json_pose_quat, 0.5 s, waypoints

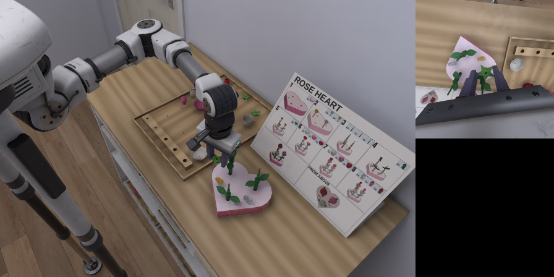R 453 -382 163, 0 1 -100, 5 100 1, 35. Base. Camera 3 -637 858, 55 35 -76, 54 -84 0
{"arm": {"position": [0.453, -0.382, 0.163], "rotation": [0.002, 0.024, 1.000, 0.003], "gripper": 0.035}, "base": [0.000, 0.000, 0.000]}

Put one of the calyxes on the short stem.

{"arm": {"position": [0.427, -0.446, 0.153], "rotation": [0.002, 0.032, 0.999, 0.000], "gripper": 0.025}, "base": [-0.001, 0.000, 0.000]}
